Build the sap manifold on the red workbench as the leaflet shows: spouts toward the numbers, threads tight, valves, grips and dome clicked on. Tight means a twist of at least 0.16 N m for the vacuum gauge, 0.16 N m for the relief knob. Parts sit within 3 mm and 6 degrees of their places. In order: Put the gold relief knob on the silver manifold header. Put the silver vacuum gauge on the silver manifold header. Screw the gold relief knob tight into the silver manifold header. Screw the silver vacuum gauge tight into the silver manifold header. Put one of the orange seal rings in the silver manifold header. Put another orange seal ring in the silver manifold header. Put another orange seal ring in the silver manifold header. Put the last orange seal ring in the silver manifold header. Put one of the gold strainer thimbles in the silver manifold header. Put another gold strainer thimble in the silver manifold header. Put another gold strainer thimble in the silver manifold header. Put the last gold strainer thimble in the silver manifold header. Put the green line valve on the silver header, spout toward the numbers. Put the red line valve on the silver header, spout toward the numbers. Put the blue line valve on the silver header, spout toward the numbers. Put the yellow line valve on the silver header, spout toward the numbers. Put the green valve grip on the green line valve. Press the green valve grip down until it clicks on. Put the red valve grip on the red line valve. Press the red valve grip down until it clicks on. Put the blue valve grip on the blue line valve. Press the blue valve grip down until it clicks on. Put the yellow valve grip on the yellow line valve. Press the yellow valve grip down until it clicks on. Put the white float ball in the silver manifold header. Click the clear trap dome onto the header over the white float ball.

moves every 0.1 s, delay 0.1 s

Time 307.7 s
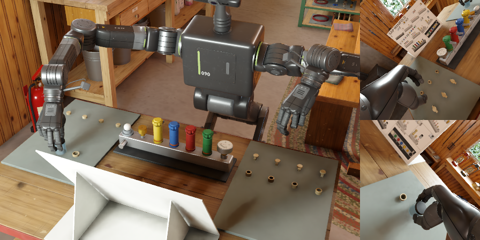C534 R399713534501600499495499400029t515526624i524569625m506569625r490540559l479540554e407660636 L578682513500600499571501570029t515475624i523432625m506431625r490460566l478461560e657661569

R501494501r500501498l500501498
R503484501
R513474503e502487503 Le500500500
R528467506r499501499l500501499e503481507
R543469510
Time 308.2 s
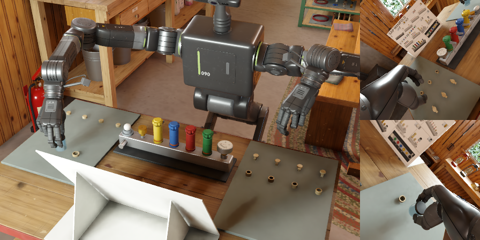C534 R402707535501600499495499400029t515526624i523569625m505569625r490541556l478541551e408655638 L578682513500600499571501570029t515475624i523432625m506431625r490460566l478461560e657661569

R551475511
R555481512
R556482512
R556483513e505484501
R556484513e507481497
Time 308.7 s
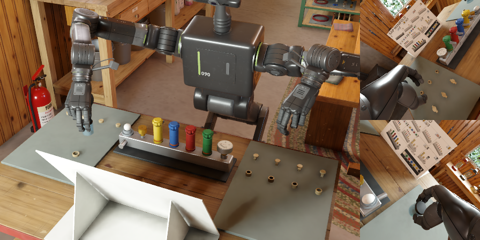C534 R425696540500600499495499400029t515526624i523569625m505569625r489542556l478542551e409650641 L578682513499600499571501570029t515475624i523432625m506431625r490460566l478461560e657661569

R553485512
R547486511
R536491509
R525497506
R514503504
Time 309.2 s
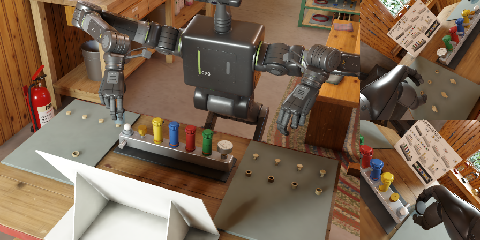C534 R450690545500600499495499400029t515526624i523569625m505569625r489542556l478542551e412642638 L579682513500600499571501570029t515475624i523432625m506431625r490460566l478461560e657661569

R505505503
R501505502
R499504502
hold
hold
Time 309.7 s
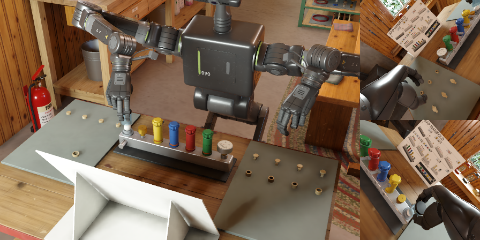C534 R453692546501600499495499400029t515526624i523569625m505569625r489542556l478542551e412642637 L578682513499600499571501570029t515475624i523432625m506431625r490460566l478461560e657661569

R500499501
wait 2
R500500502
R501502503
R501503503
R500504503
R500505502
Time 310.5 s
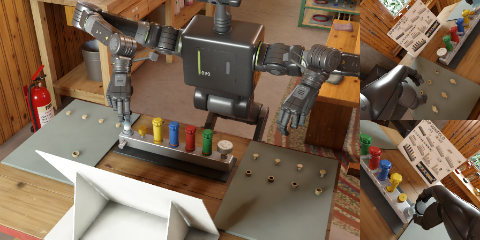C534 R454694546501600499495499400029t515526624i523569625m505569625r489542556l478542551e412643638 L578682513499600499571501570029t515475624i523432625m506431625r490460566l478461560e657661569

R500505501
R500505501e501498500
R500505501
R500504501
R500504501
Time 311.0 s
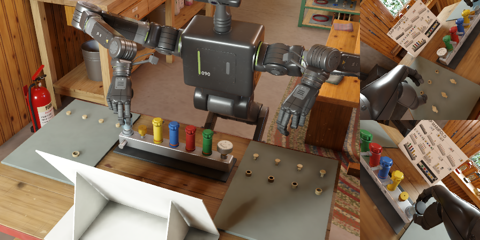C534 R454696546501600499495499400029t515526624i523569625m505569625r489542556l478542551e412643638 L578682513499600499571501570029t515475624i523432625m506431625r490460566l478461560e657661569

R500505502
R499504502
R499503501
R499502501
R500502501
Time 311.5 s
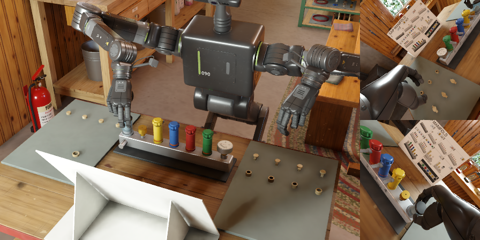C534 R454699546501600499495499400029t515526624i523569625m505569625r489542556l478542551e412644637 L578682513499600499571501570029t515475624i523432625m506431625r490460566l478461560e657661569

R500503501
R500503501
R500503501
R500502501
R500502502
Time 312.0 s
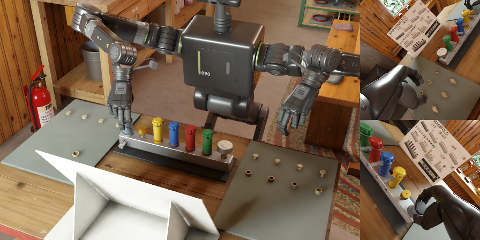C534 R454701546501600499495499400029t515526624i523569625m505569625r489542556l478542551e411645637 L578682513499600499571501570029t515475624i523432625m506431625r490460566l478461560e657661569

R500502502
R500503502
R500503501
R500503501
R500499501500500500500
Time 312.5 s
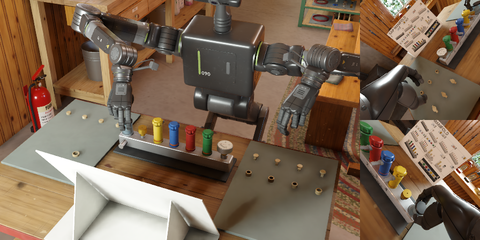C534 R454701546501600499495499400029t515526624i523569625m505569624r489542556l478542551e411645637 L578682513499600499571501570029t515475624i523432625m506431625r490460566l478461560e657661569

Rm501490497r500501500
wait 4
Rt502520494i498489497m500490497
Rt501509498i499495499m500496499
Rt500499500i500501500m500501500
hold
R500500502t500499500i500502500m500502500
Rt500498500i500502500m500502500
Rt500496500i500504500m500504500
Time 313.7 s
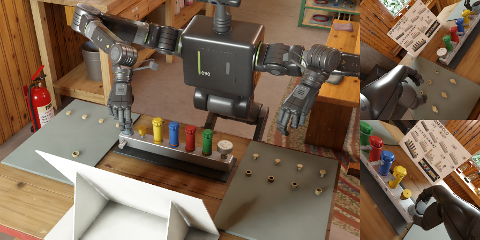C534 R454702546501600499495499400034t515523624i524572625m506572625r490543556l478542551e411645637 L578682513499600499571501570029t515475624i523432625m506431625r490460566l478461560e657661569

Rt500490500i500509500m500510500r500498503l500499504
Rt500488500i500511500m500512500r500498506l500499503
Rt500490500m500508500r500500505l501498506
Rr500500503l501500503
Rr500500502l500500503
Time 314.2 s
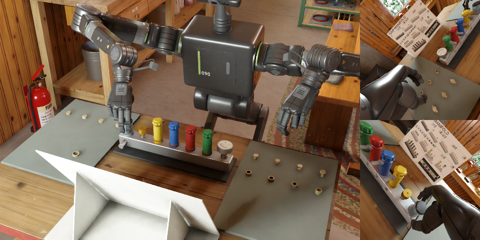C534 R454702546501600499495499400059t515510624i524584625m506584625r490542562l478540556e411645637 L578682513499600499571501570029t515475624i523432625m506431625r490460566l478461560e657661569

Rr500500502l500500502
Rr500500502
Rr500500502
Rl501500501
hold
Rr500499501
Rl500499501
R500492501r500499501
R499482502
R496469504
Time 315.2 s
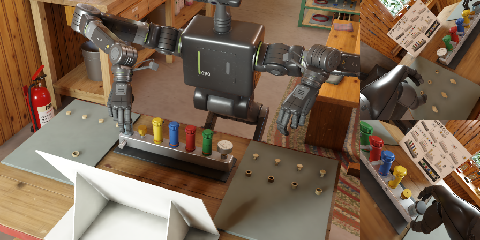C534 R454701546501600499495499400060t515509624i524584625m506584625r490540566l479539560e411645637 L578682513499600499571501570029t515475624i523432625m506431625r490460566l478461560e657661569

R492459508
R484457516501498500500
R475463526501497500500e495501531
R467472534500497500500e492509540
R463479538500497500500
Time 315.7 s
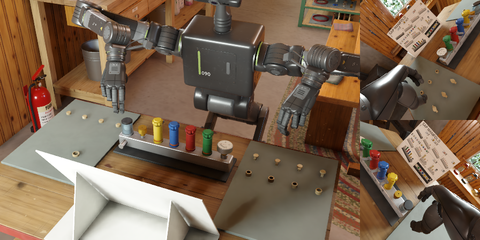C534 R448684552500600500497500400060t515509624i524584625m506584625r490540566l478539560e411643645 L579682513499600499571501570029t515475624i523432625m506431625r490460566l478461560e657661569

R462483540500497500500
R462485540501497500500
R466486536
R470488531501498500500
R478493522500498500500
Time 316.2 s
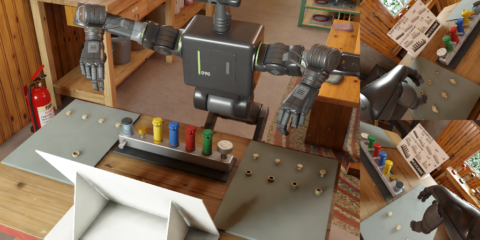C534 R428674572501600499502499400060t515509624i524584625m506584625r490540566l478539560e407655667 L578682513499600499571501570029t515475624i523432625m506431625r490460566l478461560e657661569

R485499515500498500500
R493504508
R498505503
R500504501
R501503500
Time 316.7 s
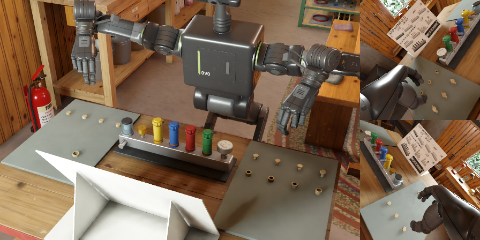C534 R423675578501600499504499400060t515509624i524584625m506584625r490540566l478539560e407659671 L578682513499600499571501570029t515475624i523432625m506431625r490460566l478461560e657661569

hold
hold
hold
hold
hold
